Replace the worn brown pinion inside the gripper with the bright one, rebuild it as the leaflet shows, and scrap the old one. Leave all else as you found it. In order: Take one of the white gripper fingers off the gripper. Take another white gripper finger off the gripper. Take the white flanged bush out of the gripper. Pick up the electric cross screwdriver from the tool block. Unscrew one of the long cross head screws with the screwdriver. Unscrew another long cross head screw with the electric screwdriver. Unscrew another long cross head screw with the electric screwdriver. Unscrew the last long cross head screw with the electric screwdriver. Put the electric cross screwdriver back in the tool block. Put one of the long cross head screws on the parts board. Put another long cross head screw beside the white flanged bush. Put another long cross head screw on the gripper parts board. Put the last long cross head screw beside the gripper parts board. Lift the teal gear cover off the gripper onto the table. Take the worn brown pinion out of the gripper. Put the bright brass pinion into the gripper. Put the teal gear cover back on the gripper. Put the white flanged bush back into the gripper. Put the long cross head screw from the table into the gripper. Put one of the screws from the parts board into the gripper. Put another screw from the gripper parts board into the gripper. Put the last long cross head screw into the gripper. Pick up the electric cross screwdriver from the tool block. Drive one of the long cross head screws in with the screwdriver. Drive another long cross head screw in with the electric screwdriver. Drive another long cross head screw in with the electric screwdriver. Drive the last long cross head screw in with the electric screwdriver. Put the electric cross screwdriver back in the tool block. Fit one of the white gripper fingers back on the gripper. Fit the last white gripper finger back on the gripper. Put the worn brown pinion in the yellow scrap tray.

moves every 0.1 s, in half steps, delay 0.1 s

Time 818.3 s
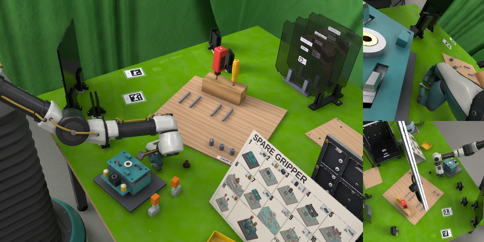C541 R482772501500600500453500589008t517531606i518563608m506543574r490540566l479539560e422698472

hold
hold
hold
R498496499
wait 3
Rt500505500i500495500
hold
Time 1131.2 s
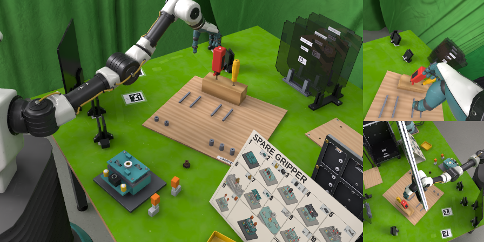C541 R529703602502600503576497565079t515500624i521594625m504594625r488594621l473592608e453694545

hold
R495498497
hold
Re499494497
hold
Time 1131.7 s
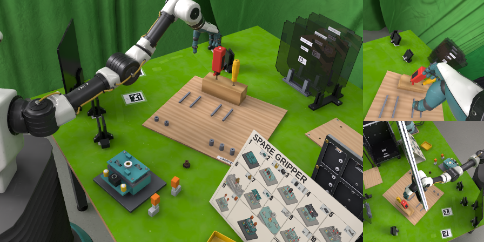C541 R528704602502600503576497565079t515500624i521594625m504594625r488594621l473592608e453695545

R496496495e501492494
Re501492491
Re501488489
Re501488491
R497502498e499488490
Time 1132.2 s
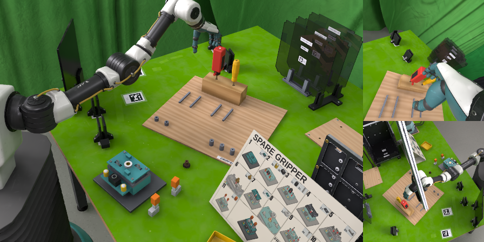C541 R528703602502600503576497565079t515500624i521594625m504594625r488594621l473592608e453693543

Re500484488
Re499480486
Re499478486
Re499476486
Re498476487
